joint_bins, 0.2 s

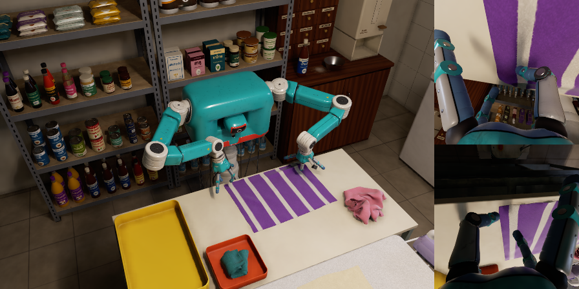R joints 83 54 -89 143 62 -70 66, 303 -128 47, 19 19 -96, 68 68 27, 36, tips 0 -25 123, 96 0 109, 0 25 123, -96 0 108. L joints 69 62 -71 119 -90 99 26, 351 278 46, -21 22 -95, 67 -68 -30, 44, tips 0 29 123, 96 0 108, 0 -29 123, -96 0 108. Torso joints 403. Base. Camera 1437 -592 1307, -72 27 -64, 37 93 -2

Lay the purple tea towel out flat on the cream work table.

113 132 163 129 150 107 107 73 128 128 128 128 128 128 128 128 128 128 128 128 133 134 133 134 135 131 130 89 128 128 128 128 128 128 128 128 128 128 128 128 126 128 128 128
